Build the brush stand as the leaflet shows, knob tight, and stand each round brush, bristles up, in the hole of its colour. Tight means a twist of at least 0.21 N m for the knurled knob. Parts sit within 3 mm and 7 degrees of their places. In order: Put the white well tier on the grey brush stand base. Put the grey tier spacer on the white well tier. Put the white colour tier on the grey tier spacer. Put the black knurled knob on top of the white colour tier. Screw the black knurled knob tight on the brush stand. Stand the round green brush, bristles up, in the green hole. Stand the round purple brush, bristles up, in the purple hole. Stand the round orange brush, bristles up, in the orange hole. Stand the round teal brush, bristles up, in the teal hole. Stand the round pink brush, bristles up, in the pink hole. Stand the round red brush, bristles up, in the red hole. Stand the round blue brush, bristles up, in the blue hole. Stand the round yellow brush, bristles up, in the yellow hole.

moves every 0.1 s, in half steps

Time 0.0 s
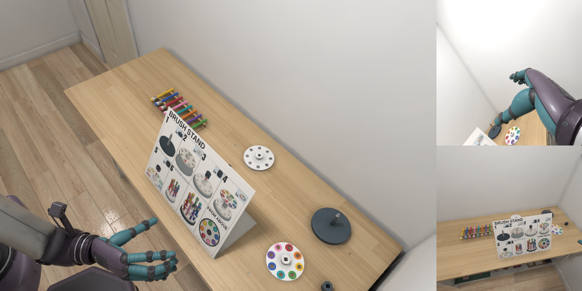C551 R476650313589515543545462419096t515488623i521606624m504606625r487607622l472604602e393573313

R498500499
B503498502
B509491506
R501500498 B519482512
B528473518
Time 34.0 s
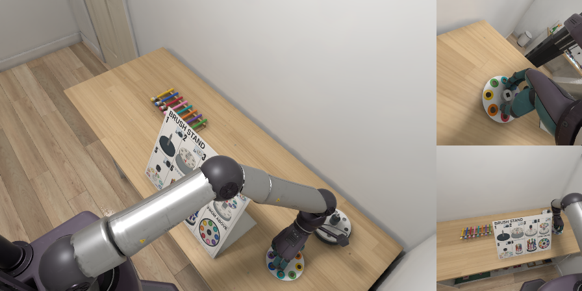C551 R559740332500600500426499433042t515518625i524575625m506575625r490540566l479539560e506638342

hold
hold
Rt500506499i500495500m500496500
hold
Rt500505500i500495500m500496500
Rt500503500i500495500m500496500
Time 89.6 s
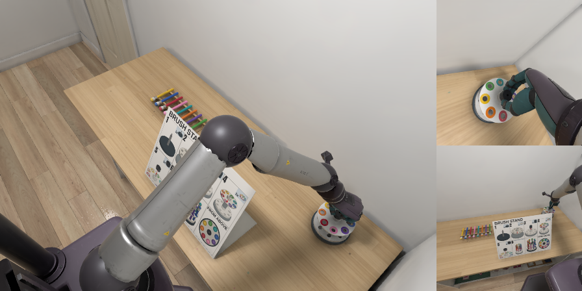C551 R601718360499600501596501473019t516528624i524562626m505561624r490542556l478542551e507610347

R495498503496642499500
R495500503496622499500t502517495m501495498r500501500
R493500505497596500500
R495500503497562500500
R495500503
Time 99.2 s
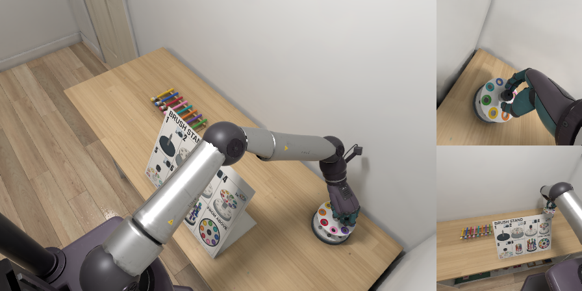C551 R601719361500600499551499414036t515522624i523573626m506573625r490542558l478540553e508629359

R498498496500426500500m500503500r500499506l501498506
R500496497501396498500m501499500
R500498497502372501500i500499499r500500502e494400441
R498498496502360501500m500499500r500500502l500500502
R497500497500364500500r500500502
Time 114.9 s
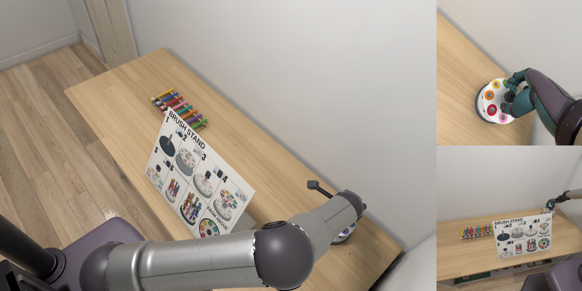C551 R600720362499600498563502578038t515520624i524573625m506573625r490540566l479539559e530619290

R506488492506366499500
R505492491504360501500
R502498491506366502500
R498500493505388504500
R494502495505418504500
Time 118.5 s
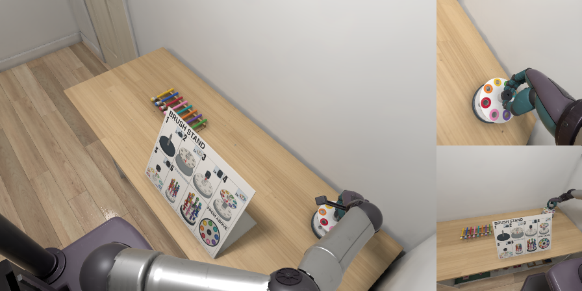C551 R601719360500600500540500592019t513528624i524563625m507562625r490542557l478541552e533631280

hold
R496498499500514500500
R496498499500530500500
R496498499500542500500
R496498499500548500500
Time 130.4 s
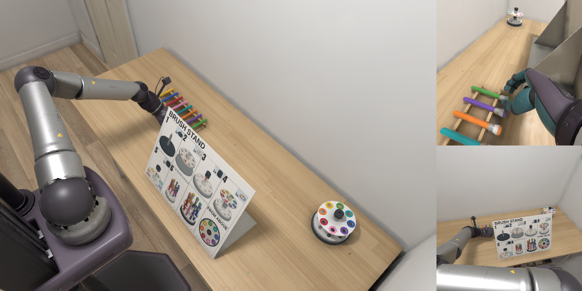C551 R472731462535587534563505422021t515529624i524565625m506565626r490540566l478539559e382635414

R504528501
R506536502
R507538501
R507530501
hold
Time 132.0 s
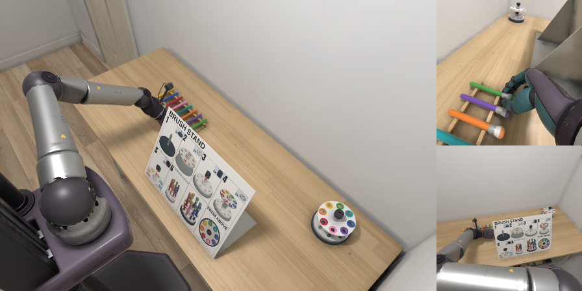C551 R473738462535588534563505423014t515530624i524558626m506560625r490540566l478539559e384640416

Rt501513497i499497498m500495498r500500498l501500498
Rt501518495i498494497m500492497r500500497
R498494499t502517494i498492497m499492496r500500497l501500497
R500486497m499491496r500500497
R503472497i499491497r500500497l501500497
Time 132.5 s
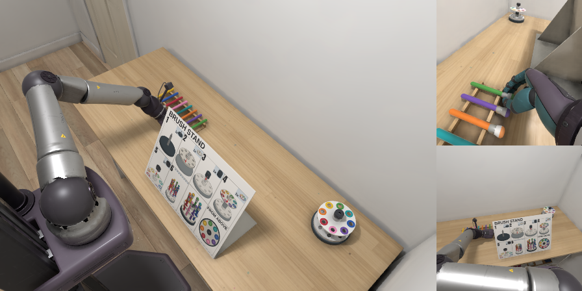C551 R473737463534587534563505423011t515533624i523559625m506559625r490540562l479539556e384640416

R507456495497498503500r500500497
R525438492490496512500t501516495r500500497l500500498
R547426484480492522500r500501497l500500498
R580422472467486538500
R608426462458478548500i498492497r500501498l500501498
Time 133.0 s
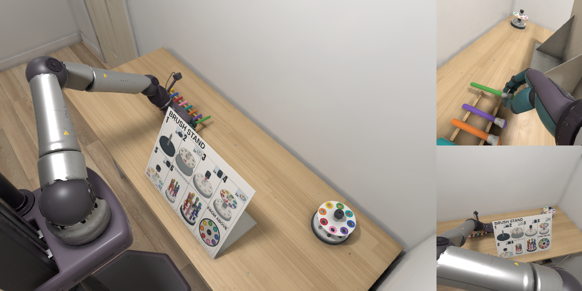C551 R480726460522594525566505425011t515533624i524558625m506559625r490540558l479539553e392628416

R633432451455468559500
R648440442455458564500
R654448434461450567500r499501499l500501499
R656454428471442564500
R654460422484434561500
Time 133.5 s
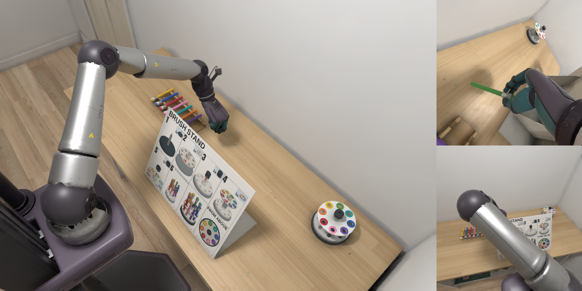C551 R506716448477597498581518445011t515533624i523558625m506559625r490541557l478541551e430615415

R653464416496428556500r500502499l500501500
R652468412505420548500
R648470409514414540500
R645472407522408530500
R642474404528404520500
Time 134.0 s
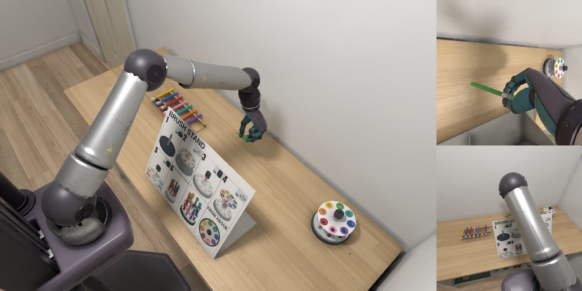C551 R533710431454587483589546494011t515533624i523558625m506559625r490543556l478542551e462611399

R638474401532400508500
R633474400535398498500
R630474397538396485500
R629472396538394472500
R625472393537396458500
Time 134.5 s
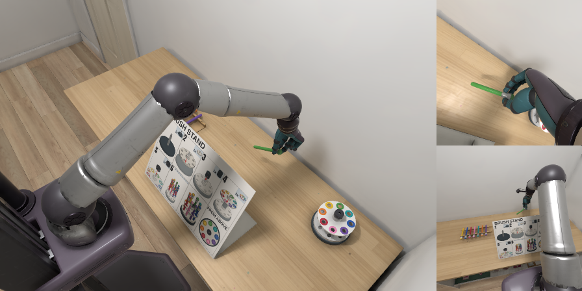C551 R559706411473594477571535561011t515533624i523558625m506559625r490543556l478542551e483608373

R621472392534400445500
R618472390529406433500
R615472387522412422500
R612470388515422412500
R609470388507432405500
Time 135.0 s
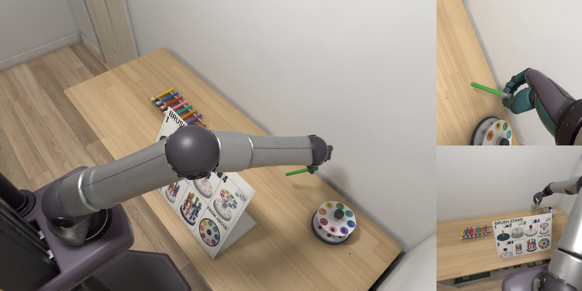C551 R584701391528596492529500596011t515533624i523558625m506559625r490543556l478542551e493609338

R605468390500446402500
R600468396491460403500
R586474407487474415500
R571482426486486429500
R547494448489494450500
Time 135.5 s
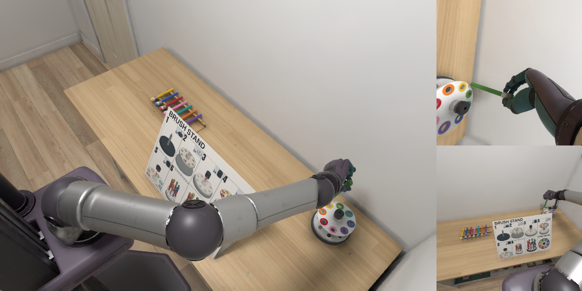C551 R604696373576565498505497600011t515533624i523558625m506559625r490543556l478542551e495624307

R527502470492498468500
R513504484
R502502494
R498500499498500496500
hold
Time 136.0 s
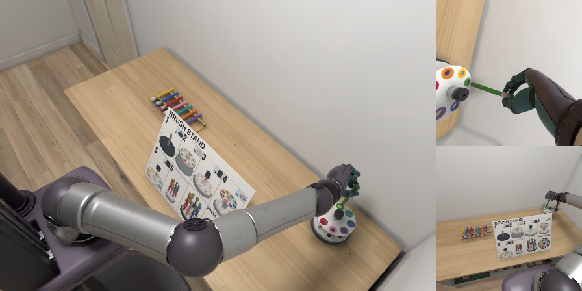C551 R607696370582557497504499600011t515533624i523558625m506559625r490543556l478542551e495631302

hold
R497498500
hold
Rt500516495
R496498502
hold
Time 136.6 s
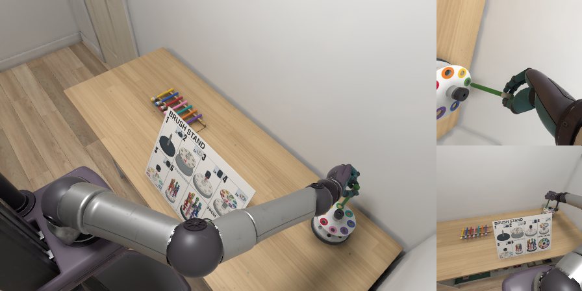C551 R607696370582557497504500600011t515533624i523558625m506559625r490543556l478542551e495631302

hold
hold
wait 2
R495496503
R493498505500500497500
R493502505
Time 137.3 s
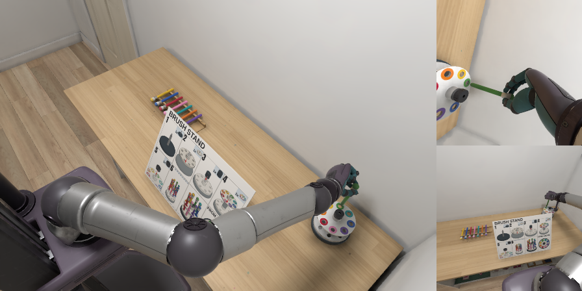C551 R606696371583556497504500600011t515533624i523558625m506559625r490543556l478542551e495631302

R495506503
R496510502
R496512502
R496514502
R496514502
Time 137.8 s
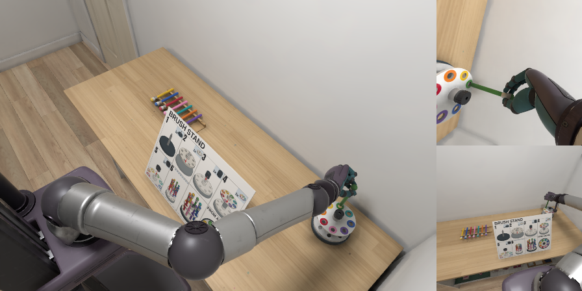C551 R606698371583556497504500600011t515533624i523558625m506559625r490543556l478542551e495633301

R497514500
R497514500
R497514500
R496514499
R496514499
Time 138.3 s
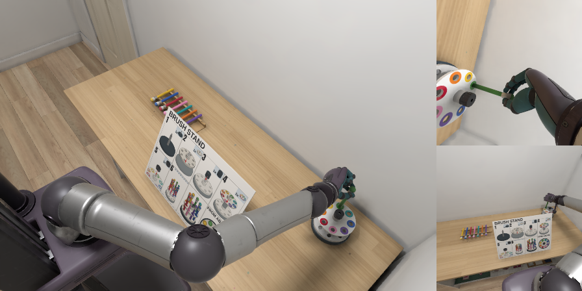C551 R606702371583556497504500600011t515533624i523558625m506559625r490543556l478542551e495635301

R496514499
R497514500
R497512500i499493498m499491496
R497512500
R496514502
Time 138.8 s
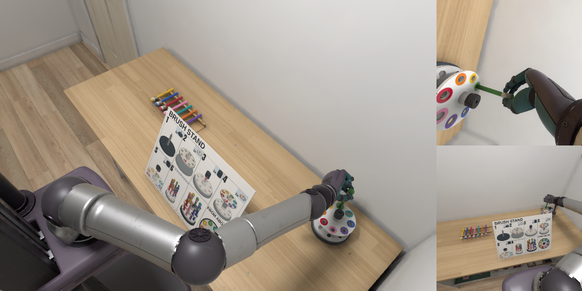C551 R606705371583556497504500600011t515533624i523558625m505559625r490543556l478542551e496638300

R497514500
R497514500
R497514500
R497514500
R497514500
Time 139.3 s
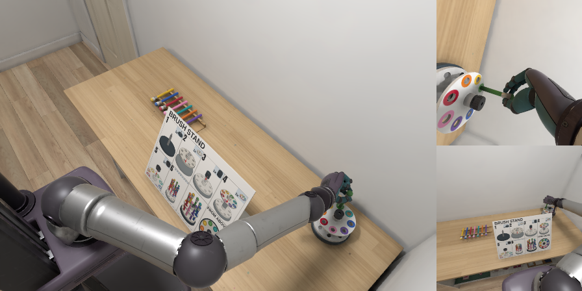C551 R606708371583556497504500600011t515533624i523558625m505559625r490543556l478542551e496640300

R497514500
R496514502
R496514502
R497514500
R497512500
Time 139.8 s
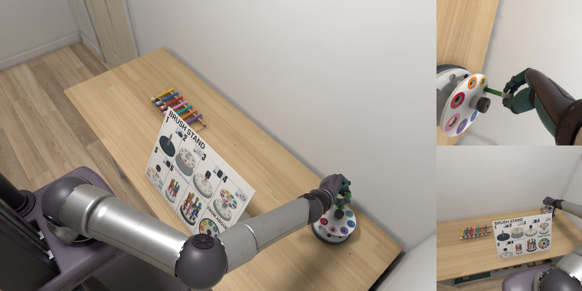C551 R606711371583556497504500600011t515533624i523558625m505559625r490543556l478542551e497643300

R497510500
R497506500
hold
R497500500
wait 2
Rt500508498i500497499m500495498
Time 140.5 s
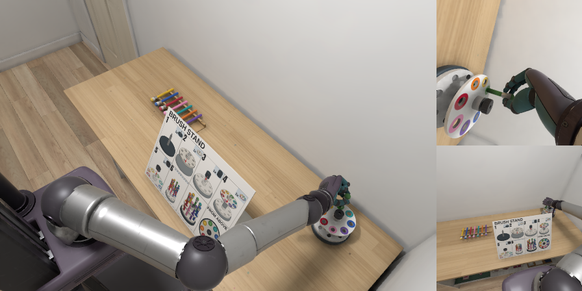C551 R606712371583556497504500600011t514533624i523558625m505559625r490543556l478542551e497645299

R497496500t501500500i500499500m500499500
Rt500498500i500502500m500502500
Rt500496500i500505500m500504500
R497488500i500504500
R497478500t500499500i500504500m500503500r500499501l500500501
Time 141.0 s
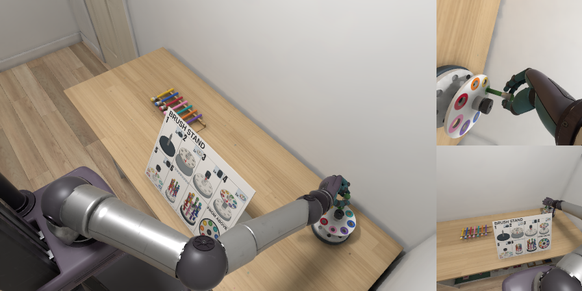C551 R606712371583556497504500600019t514528624i524562625m505562625r490543556l478542551e497644300

R494462501r500498504l501498503
R491448505500502500500i500502500m501502500r500499503l500499503
R477442515497510500500r500499506l501498505
R459444528496522502500t501500500l500499503
R431460550495538506500r500500504l500500503e486352597
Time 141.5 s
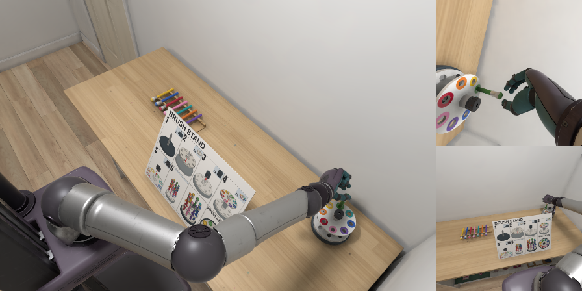C551 R603704373583556493508501600021t514529624i524565625m506565625r490541562l478539556e496633302

R409478568497552507500r500500502l500500502
R389494583497564507500r500500502
R378502589499572507500l501500501e472382699
R373502595503576505500r500499501l501500501e470418692
R371502599508576506500r500499501e473454669
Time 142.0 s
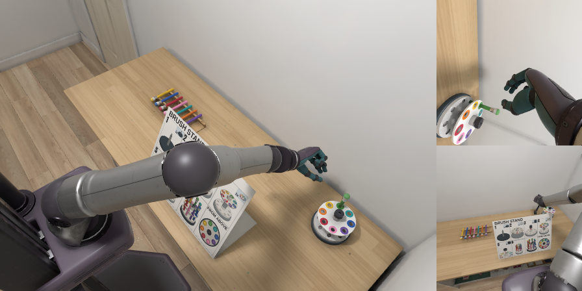C551 R584702388571560463545501589022t515529624i524565625m506565625r490541565l479540559e492608332

R369502605513574506500e478482647
R369500610519570505500e484504631
R371498614523568503500e488518619
R374496617529566503500e489528612
R374496617533566501500e487532608
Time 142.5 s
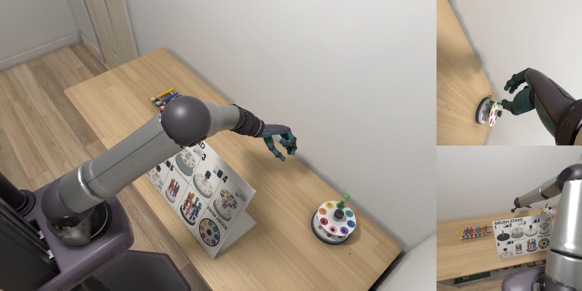C551 R560702408548568444580493560022t515529624i524565625m506565625r490540566l479539559e489607357

R375496615537564499500e485538604
R375498615541564497500
R375498612544562497500
R375500610549562496500
R374504604552560496500
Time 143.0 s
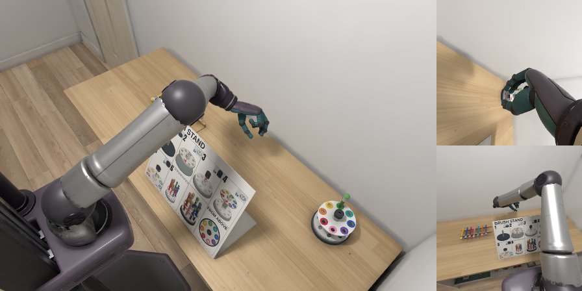C551 R536702431526582450596480518022t515529624i524565625m506565625r490540566l479539559e486614376

R371508599555560496500
R370514593556558494500
R367522588559558494500
R365528581562558494500
R361536573565556493500
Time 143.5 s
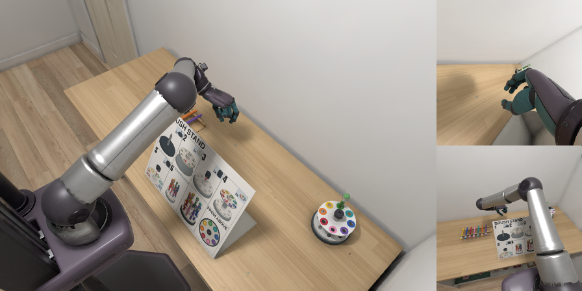C551 R511706450515596476594478472022t515529624i524565625m506565625r490540566l479539559e480620389

R360544564568556493500e477536548
R358556554569552491500
R358564544570550493500
R359574534569546494500
R365578527568542496500
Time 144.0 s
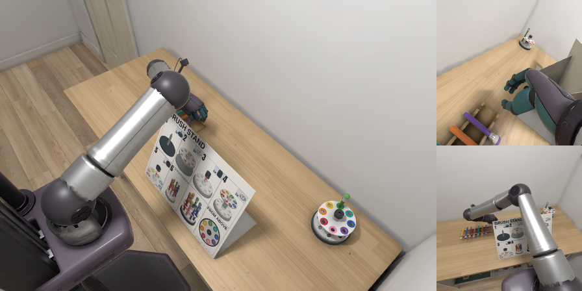C551 R484716464520597515577494436022t515529624i524565625m506565625r490540566l479539559e475626398

R381578519561536495500
R402572513551530498500
R432558507535520498500
R456544503524514499500
R477526502
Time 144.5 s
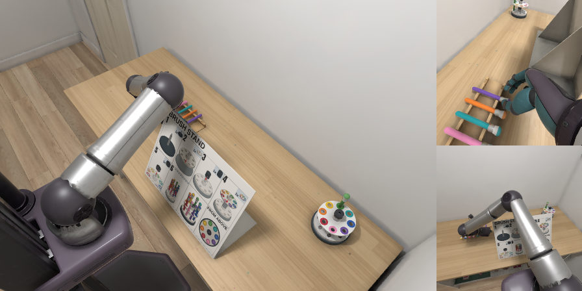C551 R467729468527587540564515424022t515529624i524565625m506565625r490540566l479539559e470633405

hold
R497504497
hold
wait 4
R501498496
hold
